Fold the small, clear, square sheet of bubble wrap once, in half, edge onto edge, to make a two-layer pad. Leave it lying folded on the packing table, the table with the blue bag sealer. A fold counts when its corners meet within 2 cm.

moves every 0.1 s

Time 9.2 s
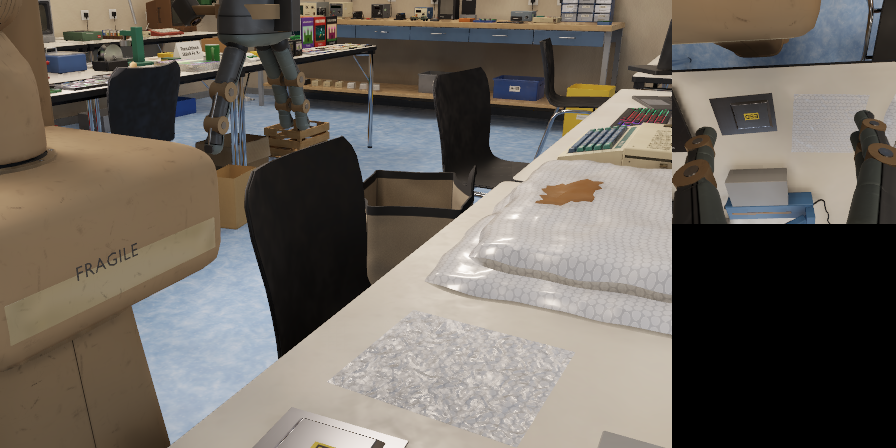C519 R483530407500600500548500588106t500437622i510562623m490562623e439444401

R500500499
R507501500500504500500t500506500i500494500m500494500
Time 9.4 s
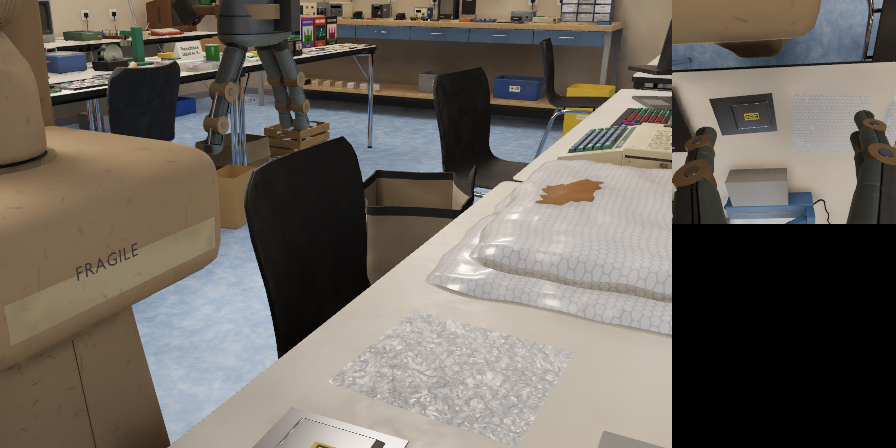C519 R483530407500600500549500587106t500437622i510562623m490562623e439444401

R519502503500510500500t500512500i500489500m500489500
R531505507500516500500t500511500i500489500m500489500
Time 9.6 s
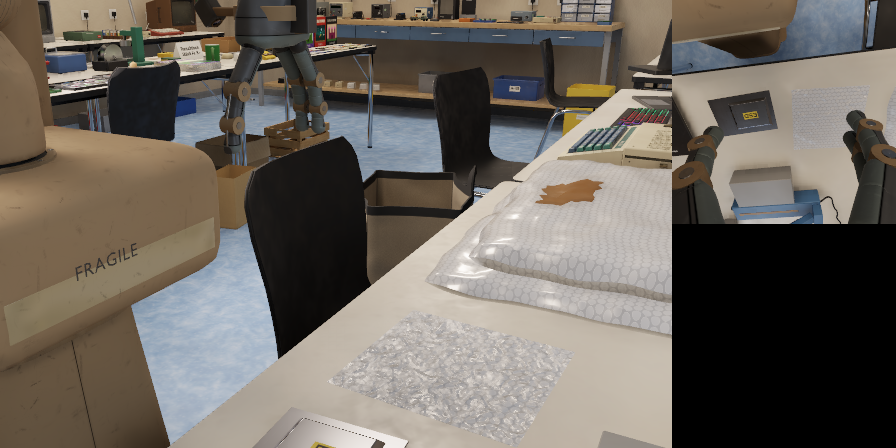C519 R488531409500600500557501582095t500445623i510554624m490554624e442445401

R540510510500521500500t500510499i500490499m500490499
R544517512501523499500t500507499i500497499m500497499
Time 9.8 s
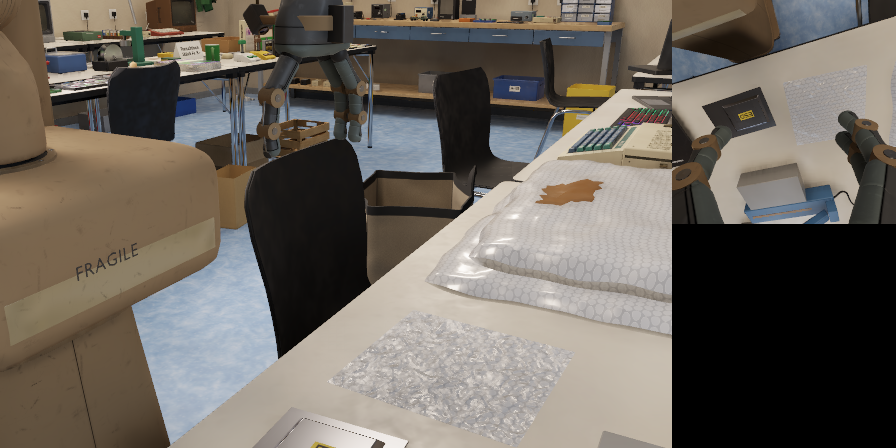C519 R498533411499600499570501572084t500450622i510548623m490548623e450449403

R545523512501524499500t500505500i500496500m500496500
R545529513500525499500t500499501i500496500m500496500
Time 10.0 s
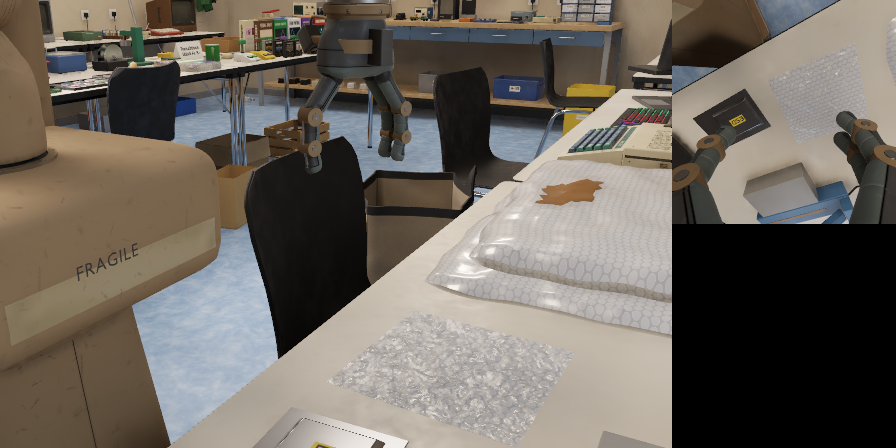C519 R507539414499600500582501557080t500453622i510548623m490548623e459455405

R545535514500524499500t500511502i500485501m500485501
R538535513501521498500t500500499i500498500m500498500
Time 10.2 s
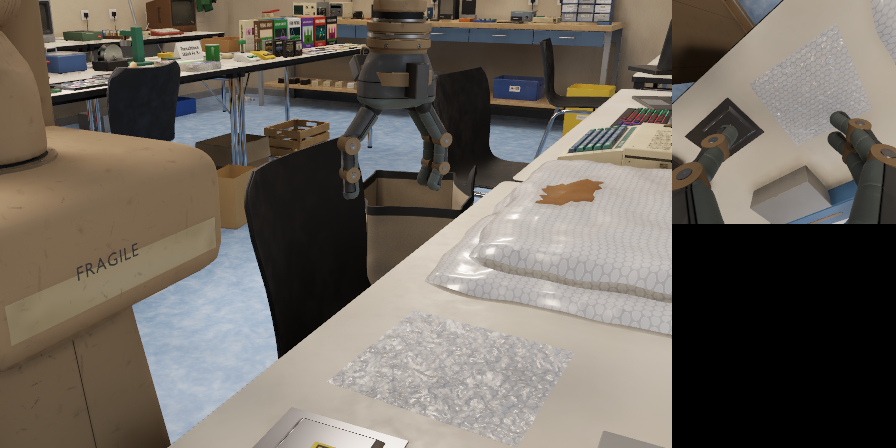C519 R517547417499600499591502542069t500457624i510540624m490540624e468465407

R529529510501516498500t500508500i500494500m500494500
R518519505501510499500t500497498i500505499m500505499
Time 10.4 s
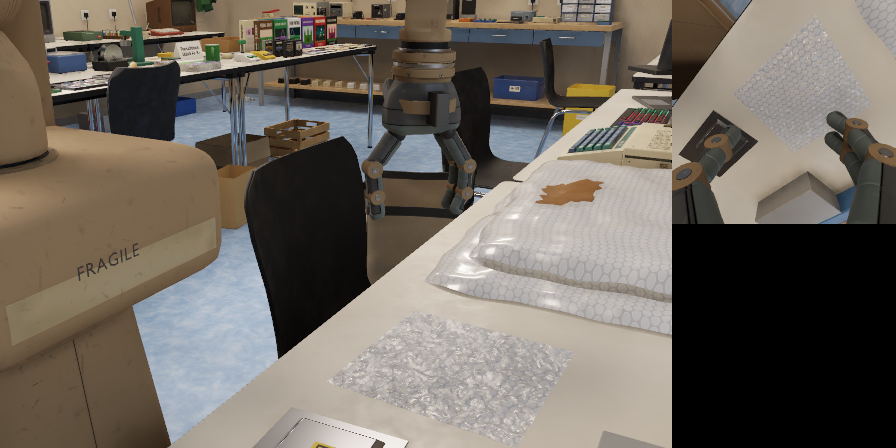C519 R522553419499600500595501533068t500458623i510540624m490540624e473474409

R507508501t500497499
hold
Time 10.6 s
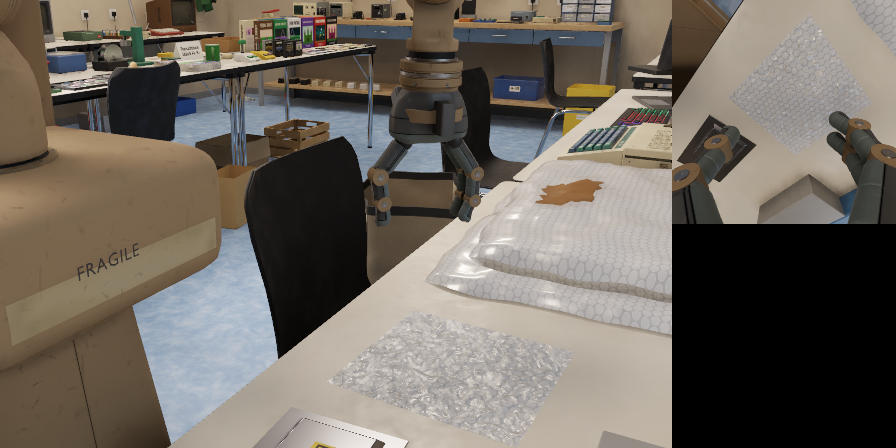C519 R523554420499600500595501531073t500455622i510543623m490543623e475477409

R500499500500500499500t500498500
Ri500501500m500501500
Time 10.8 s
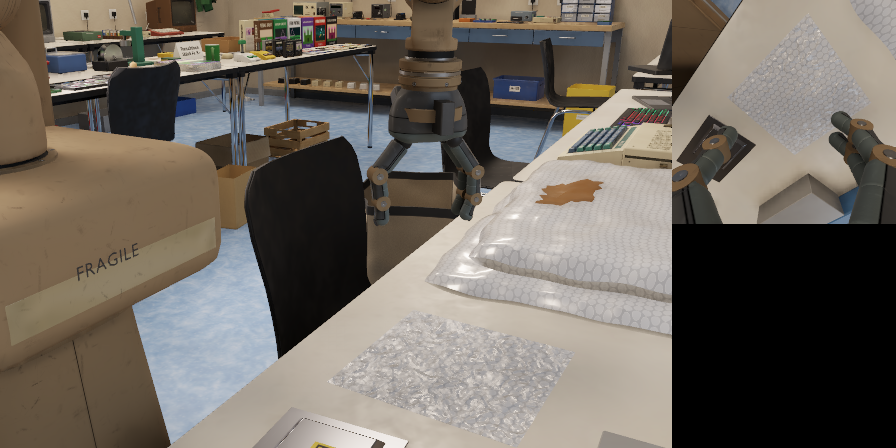C519 R523554420500600500595500531075t500454622i510544623m490544623e475477409

hold
R500502499
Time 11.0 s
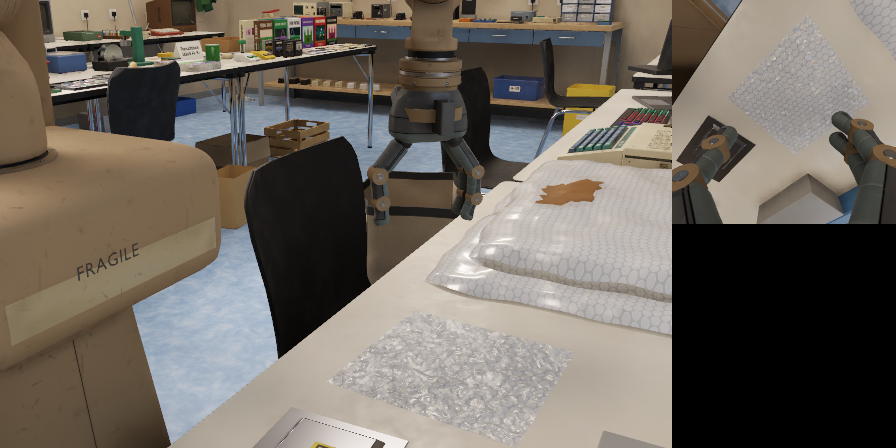C519 R523554420500600500595500531076t500454622i510544623m490544623e475477409

R500506498e500507500
R499513499e500514500
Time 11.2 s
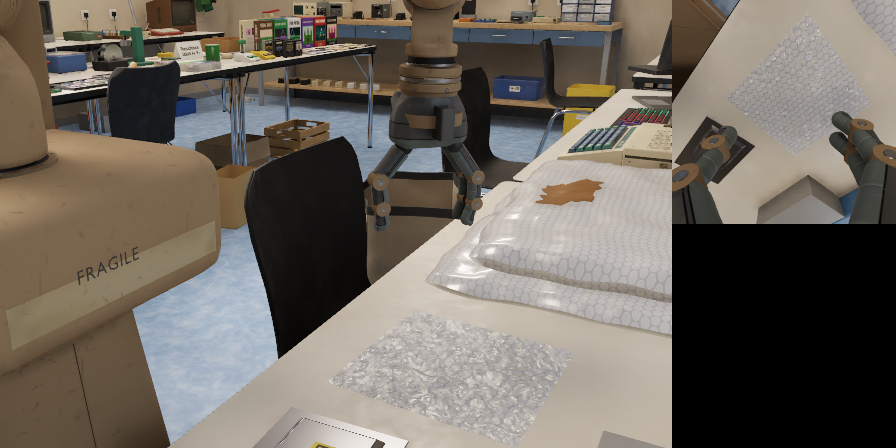C519 R523556420500600500595500531076t500454622i510544623m490544623e475478409

R499519499e500519501
R500523499e501522501
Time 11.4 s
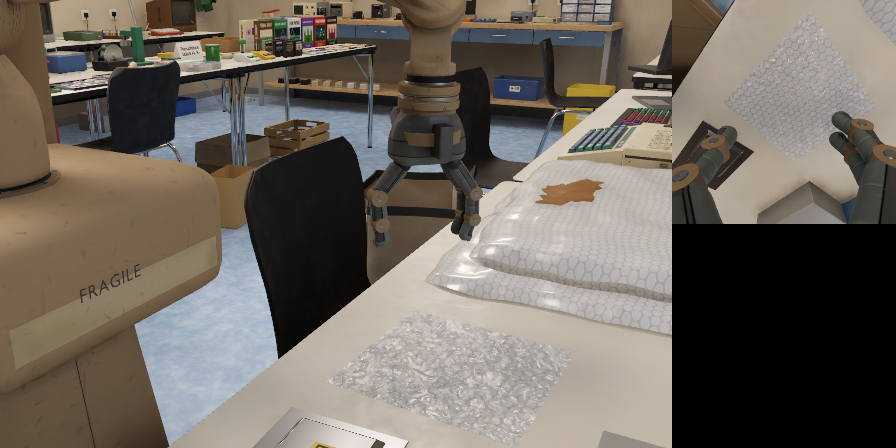C519 R523561420500600500595500531076t500454622i510544623m490544623e475482409

R500524499e501522501
R500520499e500519501
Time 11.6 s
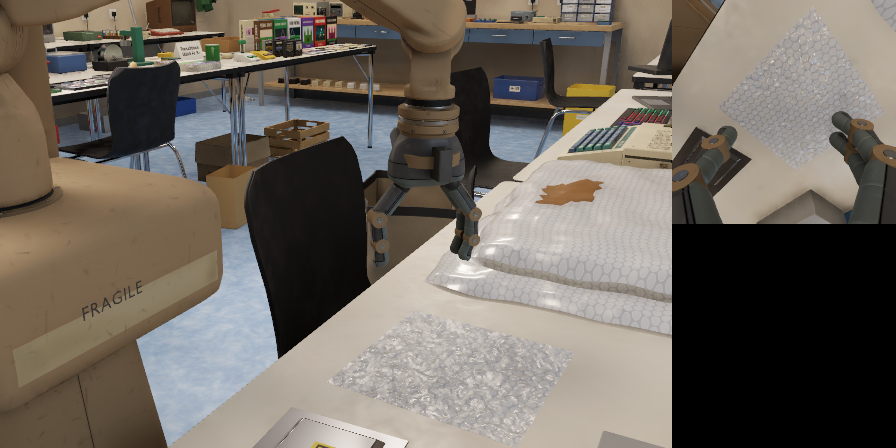C519 R523566420500600500595500531076t500454622i510544623m490544623e475487409

R499516499e500517500
R499517499e499518500
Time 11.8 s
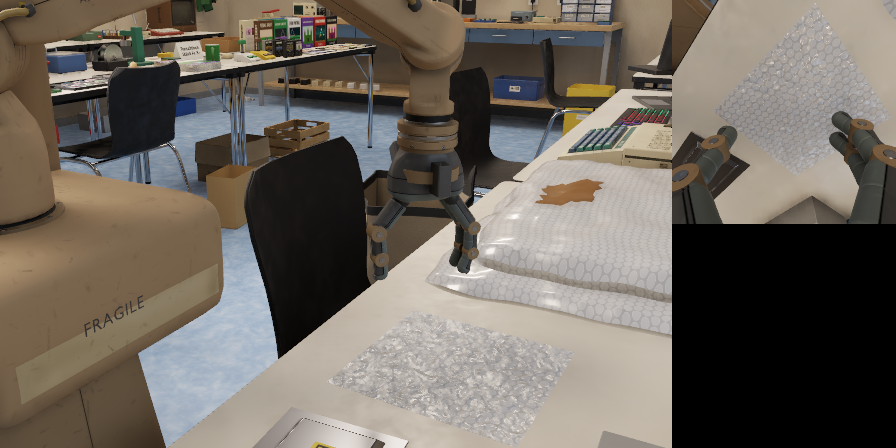C519 R523570420500600500595500531076t500454622i510544623m490544623e475490409

R500519499e500520501
R500517499e500518501
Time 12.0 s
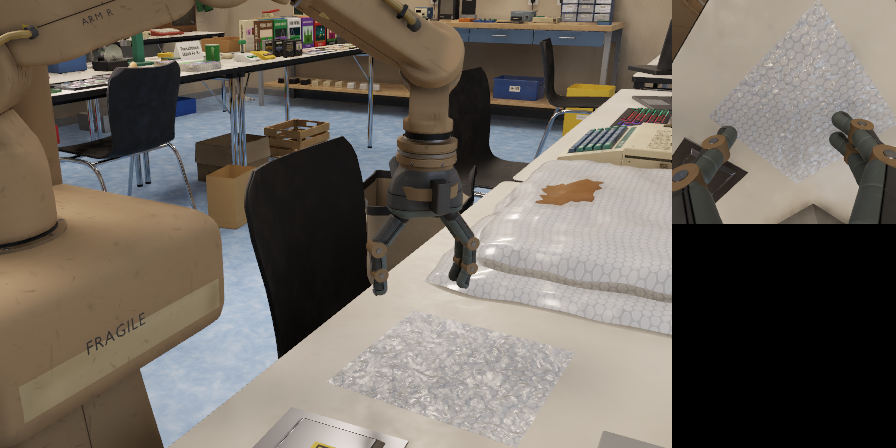C519 R523573420500600500595500531076t500454622i510544623m490544623e475495409

R499515499e499517500
R499518499e499519500
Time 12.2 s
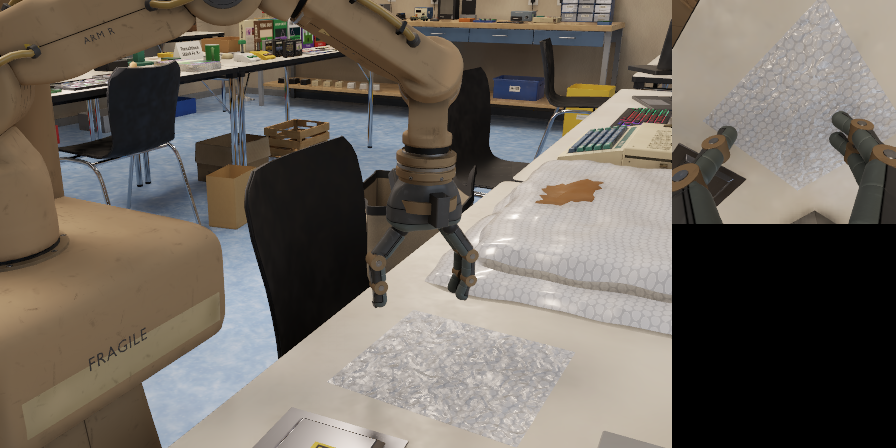C519 R523577420500600500595500531076t500454622i510544623m490544623e475498409

R500521499e500521501
R500518499e500519501
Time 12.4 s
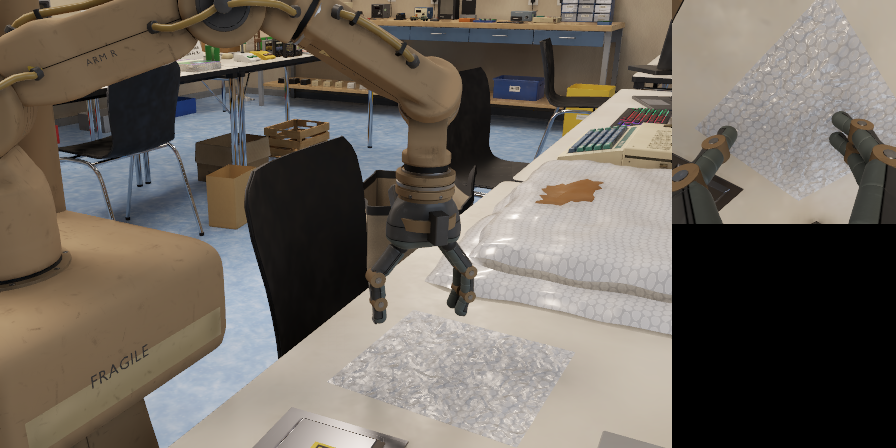C519 R523582420500600500595500531076t500454622i510544623m490544623e475503409

R500517499e500518501
R499516499e500517501
